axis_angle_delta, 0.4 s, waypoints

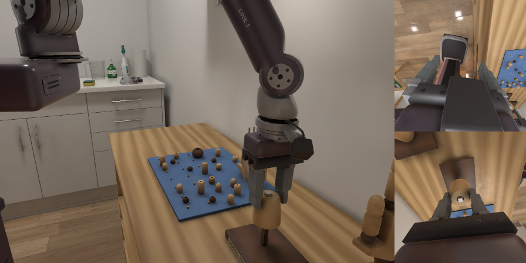R -140 -613 127, 1 1 -100, -24 97 1, 45. L 346 -48 276, 0 0 -100, 0 -100 0, 94. Base. Camera -555 -450 394, 95 -7 -31, -8 -100 0

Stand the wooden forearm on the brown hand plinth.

right position: 0.0 0.0 -5.2; rotation: -0.89 0.45 -0.04 0.3; gripper: 3.5
left position: 0.0 0.0 0.0
base: 0.0 0.0 0.0
